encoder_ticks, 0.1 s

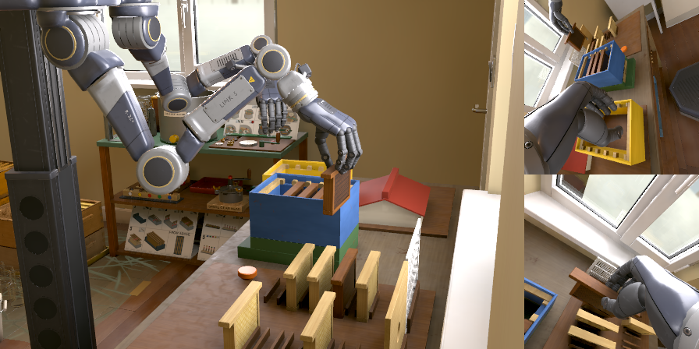R joints 10 38 -16 92 -1 -91 24, 592 -206 277, 6 7 -100, 96 -29 4, 15, tips 15 31 124, 20 61 126, 4 61 125, -12 60 122, -27 57 110. L joints 75 49 -62 92 84 -102 -69, 405 312 242, 0 -1 -100, -22 98 -1, 29, tips 15 -25 124, 21 -69 126, 4 -69 126, -12 -69 121, -28 -71 109. Torso joints 726. Base. Camera 550 -1387 605, -9 95 -28, 100 9 -2
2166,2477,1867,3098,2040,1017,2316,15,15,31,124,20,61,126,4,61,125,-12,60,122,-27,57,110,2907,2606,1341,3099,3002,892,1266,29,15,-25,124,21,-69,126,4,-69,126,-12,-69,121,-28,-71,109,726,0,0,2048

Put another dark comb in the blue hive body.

2129,2475,1834,3113,2016,995,2377,0,16,46,120,20,51,123,5,57,124,-12,58,121,-27,57,110,2907,2605,1341,3099,3002,892,1266,29,15,-25,124,21,-69,126,4,-69,126,-12,-69,122,-28,-71,109,727,0,0,2048
